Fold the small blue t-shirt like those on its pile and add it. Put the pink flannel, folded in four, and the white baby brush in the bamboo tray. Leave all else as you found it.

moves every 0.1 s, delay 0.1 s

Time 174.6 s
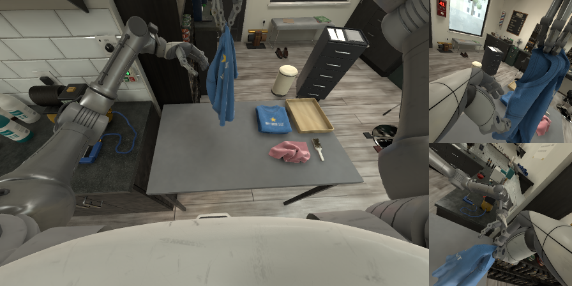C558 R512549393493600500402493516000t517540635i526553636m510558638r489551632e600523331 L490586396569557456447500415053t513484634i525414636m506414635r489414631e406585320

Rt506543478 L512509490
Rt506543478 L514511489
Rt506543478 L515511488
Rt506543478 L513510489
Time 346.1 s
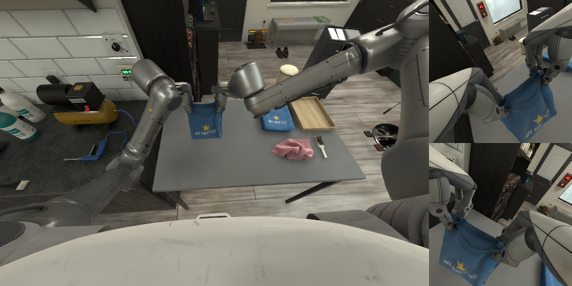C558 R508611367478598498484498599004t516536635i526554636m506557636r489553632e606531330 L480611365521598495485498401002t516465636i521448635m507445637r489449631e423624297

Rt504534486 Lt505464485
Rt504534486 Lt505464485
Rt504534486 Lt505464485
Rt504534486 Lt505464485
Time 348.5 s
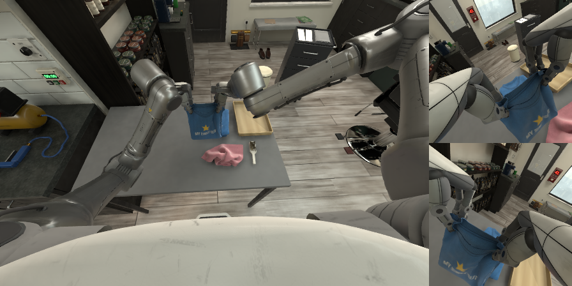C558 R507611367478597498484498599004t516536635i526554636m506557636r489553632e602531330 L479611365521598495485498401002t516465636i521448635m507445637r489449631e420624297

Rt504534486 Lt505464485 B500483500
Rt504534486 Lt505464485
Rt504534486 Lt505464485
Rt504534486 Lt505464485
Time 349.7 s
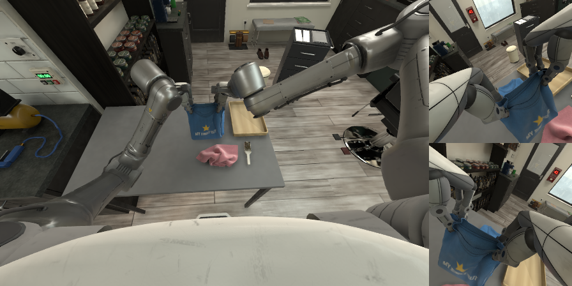C558 R508611367478598498484498599004t516536635i526554636m506557636r489553632e606531330 L480611365522597495485498401002t516465636i521448635m507445637r489449631e424624297

Rt504534486 Lt505464485
Rt504534486 Lt505464485
Rt504534486 Lt505464485
Rt504534486 Lt505464485
Rt504534486 Lt505464485
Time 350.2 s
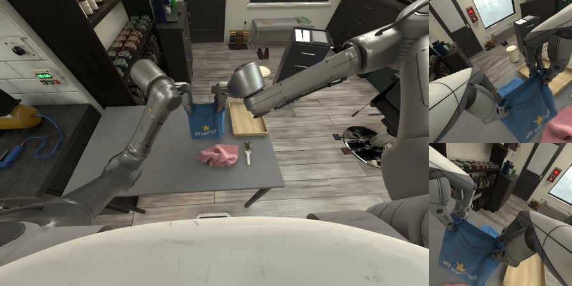C558 R507611367478598498484498599004t516536635i526554636m506557636r489553632e606531330 L480611365522597495485498401002t516465636i521448635m507445637r489449631e423624297

R500499500t504534486 L500499500t505464485
R501500503500501500500t504534486 L501500503500501500500t505464485
R503502506500502500500t504534486 L502501507500502500500t505464485
R504503510500502500500t504534486 L502502511500502500500t505464485
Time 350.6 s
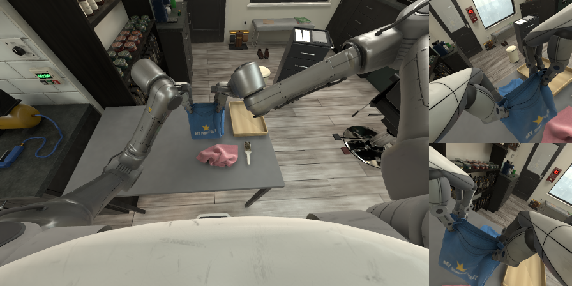C558 R508611367478598498484498599004t516536635i526554636m506557636r489553632e606531331 L480611366522597495485498401002t516465636i521448635m507445637r489449631e423624297

R504505512500503500500t504534486 L502504514500503500500t505464485
R503507513500503500500t504534486 L502506516500503500500t505464485
R503508513500503500500t504534486 L502508516500503500500t505464485
R502510513499502500500t504534486 L502509515500502500500t505464485
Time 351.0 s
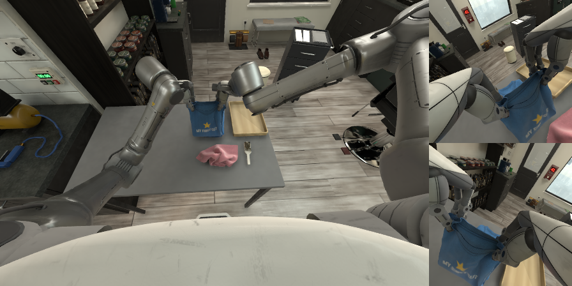C558 R509613372478598499488498599004t516536635i526554636m506557636r489553632e605533331 L481613371521597493481497402002t516465636i521448635m507445637r489449631e424622300

R502513512498502500500t504534486 L501511514499501500500t505464485
R501514512t504534486e494507504 L501514513499501500500t505464485
R501514512499501500500t504534486 L501515512499501500500t505464485
R501513512498501500500t504534486 L501514513499501500500t505464485
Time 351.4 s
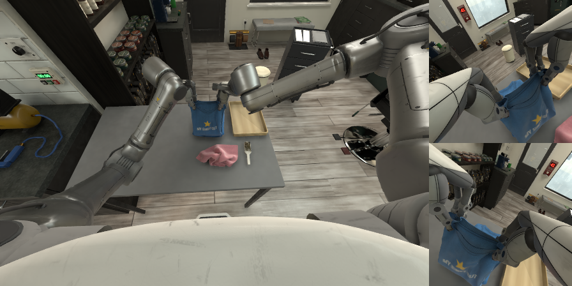C558 R510619378478597497491501600004t516536635i526554636m506557636r489553632e604536332 L482618379521597491478495403002t516465636i521448635m507445637r489449631e424621301

R501513512497500500500t504534486 L500513513498500501500t505464485
R500513512497500500500t504534486 L500513513498500501500t505464485
R501513513t504534486 L500514513498500500500t505464485
R501512513498501500500t504534486 L500514514497500500500t505464485
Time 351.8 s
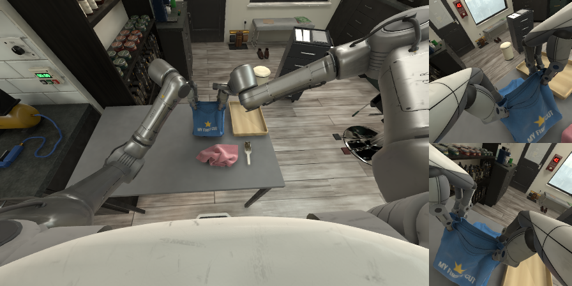C558 R510625384478597493491505599004t516536635i526554636m506557636r489553632e601538334 L482624384520597487477492403002t516465636i521448635m507445637r489449631e425619303

R500512513497500500500t504534486 L500513513497500501500t505464485
R500510512t504534486 L500511512498500501500t505464485
R500508510499500499500t504534486 L500509510t505464485
R500506507499500499500t504534486e490500504 L500507508499500500500t505464485
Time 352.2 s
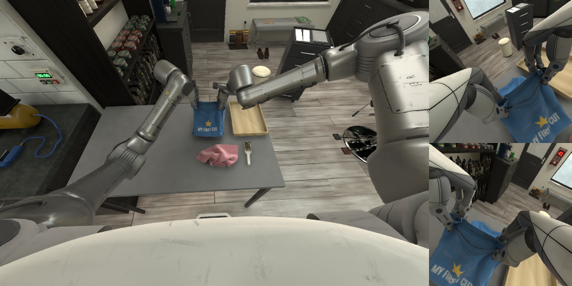C558 R510630390478597490491509599004t516536635i526554636m506557636r489553632e598541335 L482630390519597483477487404002t516465636i521448635m507445637r489449631e427617305

R500504504499500500500t504534486 L499504504t505464485
Rt504534486 L499501501t505464485
Rt504534486 Lt505464485
Rt504534486 Lt505464485
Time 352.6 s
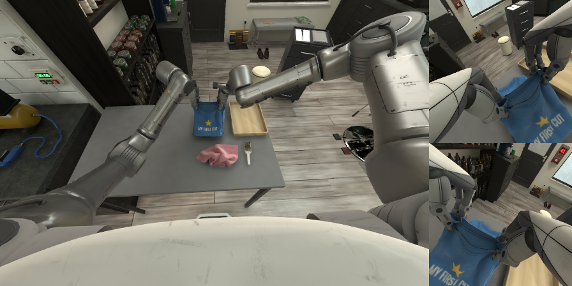C558 R511632392478597488491510599004t516536635i526554636m506557636r489553632e596541336 L482632393519596482477486404002t516465636i521448635m507445637r489449631e428616306

Rt504534486 Lt505464485
R500500499t504534486 L500500500t505464485
R500502502499500500500t504534486 L500502502499500500500t505464485
R500504505t504534486 L500504504t505464485
R500506508498500500500t504534486 L500507507498500501500t505464485
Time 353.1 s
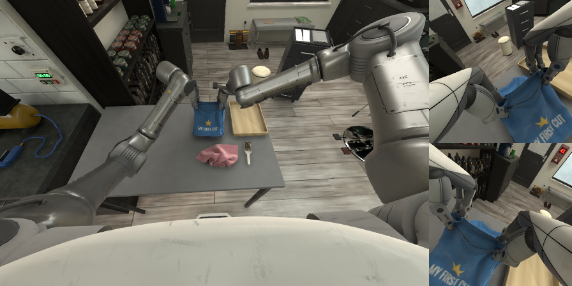C558 R511633392478597488491510599004t516536635i526554636m506557636r489553632e596542336 L482633393519596482477486404002t516465636i521448635m507445637r489449631e428616307

R500509509498500499500t504534486 L500509510498500501500t505464485
R500510511498501499500t504534486 L500510512498500501500t505464485
R500512512498501500500t504534486 L500512512498500501500t505464485
R500513512497500500500t504534486 L500513511498500501500t505464485
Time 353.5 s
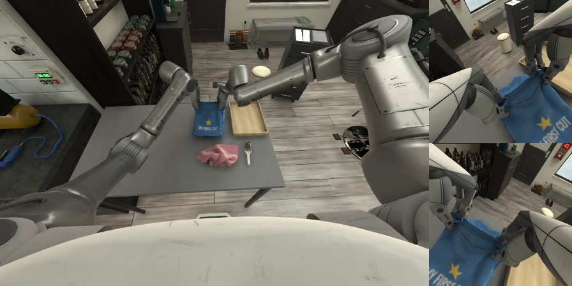C558 R511637397479597485492514599004t516536635i526554636m506557636r489553632e592543337 L483637397518596478477482404002t516465636i521448635m507446637r489449631e430614309

R501513511t504534486 L500513511498500500500t505464485
R501513510498500499500t504534486 L500513510498500500500t505464485
R501514510498500499500t504534486e482508505 L500514510498500501500t505464485
R500514510498500500500t504534486e481508505 L500514510498499501500t505464485
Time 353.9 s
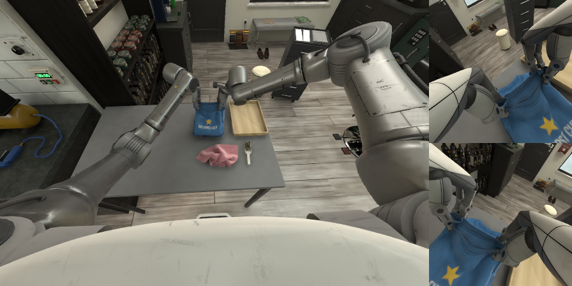C558 R511643402479596481491518598004t516536635i526554636m506557636r489553632e587546339 L483643402517595474477478405002t516465636i521448635m507446637r489449631e433611312

R500515509498501500500t504534486 L500515509498499501500t505464485e505486511
R501516508498501500500t504534486 L500515508498500501500t505464485e501485511
R500515507498500500500t504534486 L499515507t505464485e504487510
R500514505498500499500t504534486 L500514505499500500500t505464485
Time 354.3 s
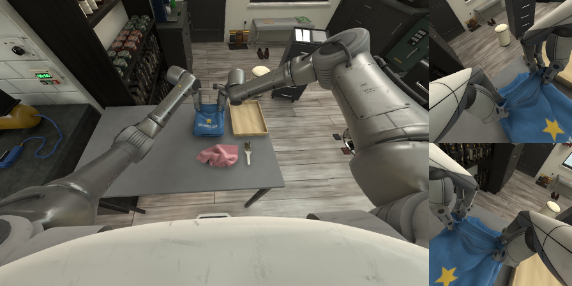C558 R511650406479595477492522597004t516536635i526554636m506557636r489553632e581550340 L483650407516594470478474406002t516465636i521448635m507446637r489449631e435606316

R500512503t504534486 L500513503499500500500t505464485
R501510501t504535486 L500510501t505464485
R501507500500500500500t504534486 L500506500t505464485
Rt504534486 L500503499t505464485
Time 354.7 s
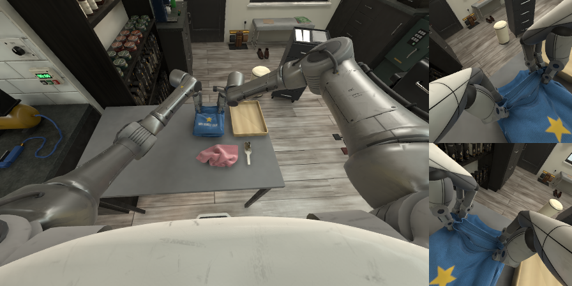C558 R511656408480595475492524597004t516536635i526554636m506557636r489553632e577554341 L483656409516594469478472406002t516465636i521448635m507446637r489449631e438604318

Rt504534486 Lt505464485
Rt504534486 Lt505464485
Rt504534486 Lt505464485
R500500499t504533487i495483492m500491495r500500499 L499501499t504465487i500514494m499510495r500499500
R500500500501500500500t501518493i498498498m501503498r500510501 L500501500t502481493i502502499m499498498r500490501
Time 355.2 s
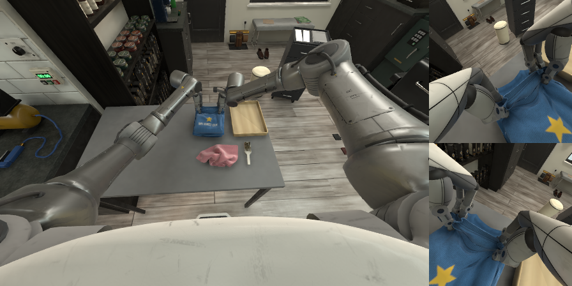C558 R511657409479595475492524597004t516536635i526554636m506557636r489553632e576555341 L483657409516594469478473406002t516465636i521448635m507446637r489449631e438604318

R500500500t498493499i501521502m501516500r500525502 L500501500501500500500t498506498i503480502m500479500r500478502
R500500501502500500500t496478499i501527500m500527499r500528501 L500500501502500500500t497520498i503467500m499472500r500469500
R499499501502500500500t496475499i499524499m500524499r500519499 L500499501502500499500t496525500i502469499m499478499r500478499
R499500501502500500500t497480499i499516498r500512499 L500499501502500499500t497522499m499487498r500486499
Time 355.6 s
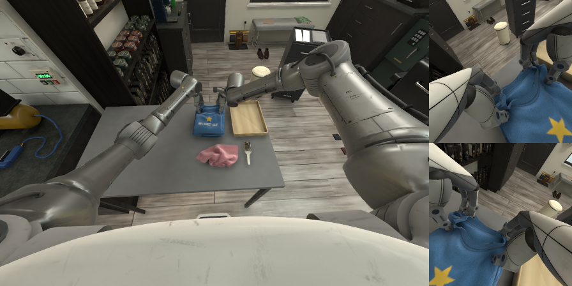C558 R511657410480595477491522597037t514524635i526577637m507578636r489576633e577555341 L483657410516594471478474406036t514475634i524423636m507423636r489423632e438604318

R499500501t499494499i499507499m500505500r500510498 L500500501t499509500i500495500m499487498r500490499
R500499501502500501500t500500501r500511498 L501500501502500500500t500500499r500491499
R500499501t500503501m500500501r500510498 L501499501t501496500m500496500r500492499
R500499500502500500500r500501500 L501499501502500499500i500501500m501500501r500498500
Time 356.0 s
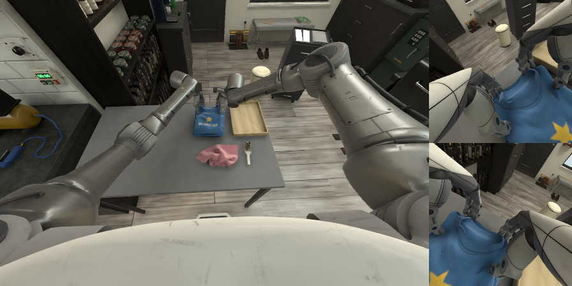C558 R511657411479595478491520598058t512513634i525587635m507587635r489588631e577556341 L483657411516595473478476405061t512489634i525412636m506410634r489411631e438604318

R499499501502500500500t500501500r500496501 L501499501r500503501
R500499501502500500500 L500499501501500499500m501501501r500504501
R500498501502500500500 L501499501502500500500
R500498501 L501499501502500500500m500501501
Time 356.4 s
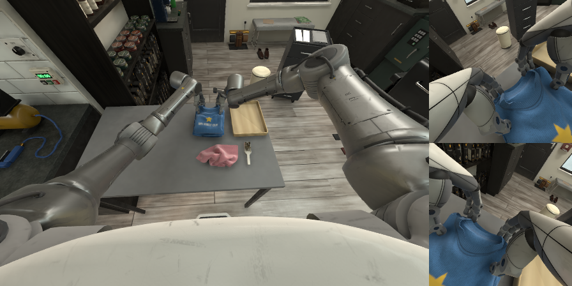C558 R511657412479596481491517598056t513515634i525587635m507587636r489588631e577557340 L484657413517595475478479405057t513486634i525413636m507412635r489412631e438604318

R499499501502500501500 L501499501502500499500
R499499501 L500498501t500499501
R500499500502500500500 L500499501502500500500
R500499501502500500500 L500499501502500500500
